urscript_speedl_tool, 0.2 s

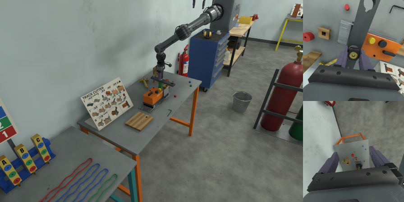R 488 352 2229, 0 100 0, 84 0 -55, 94. L 76 859 1636, 0 100 0, -45 0 -89, 36. Base. Camera 1079, -1 57 82, 100 1 0

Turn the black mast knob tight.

speedl(in_tool([0.000, 0.000, 0.000, 0.00, 0.00, 0.00]), a=5) # right
rq_move(0) # right
speedl(in_tool([0.000, 0.000, 0.000, 0.00, 0.00, 1.94]), a=5) # left
rq_move(168) # left
set_base([0.000, 0.000, 0.00])
